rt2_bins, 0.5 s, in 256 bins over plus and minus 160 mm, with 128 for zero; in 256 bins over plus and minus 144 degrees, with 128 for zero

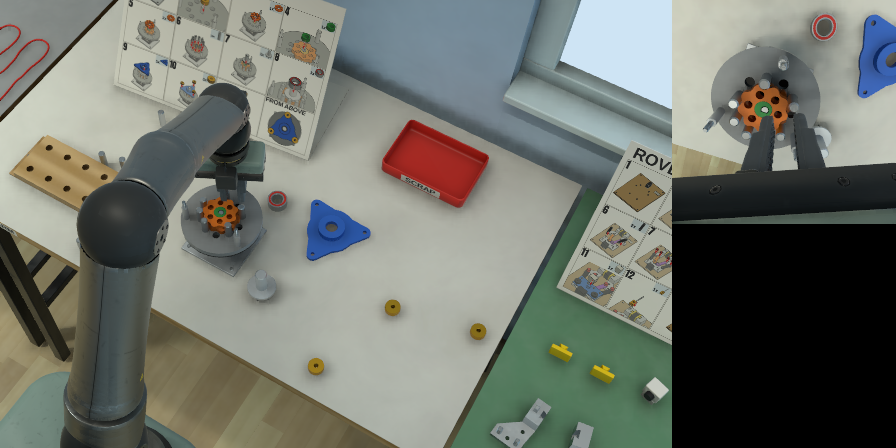R 494 96 972, 0 -1 -100, 46 -89 1, 18. Base. Camera -184 -446 2303, 46 24 -86, 51 -86 3

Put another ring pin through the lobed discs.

0 75 199 133 128 128 129 214 128 128 128
